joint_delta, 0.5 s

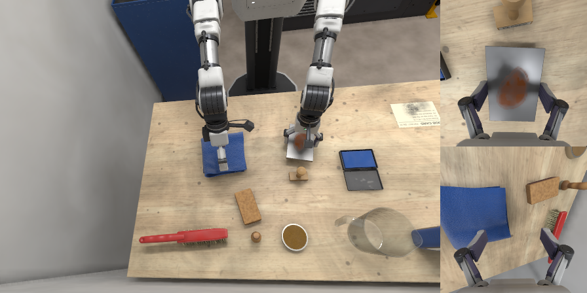R joints 112 -3 38 0 -51 86, 828 -213 120, 38 1 -93, 92 11 37, 96. L joints 109 -17 45 6 -53 1, 747 61 36, 16 -3 -99, -21 -98 0, 90. Torso joints 669. Camera 1112 -129 804, -43 -12 -90, 0 99 -13

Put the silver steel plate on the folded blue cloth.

R502500504500504500500 L520499506507487498484
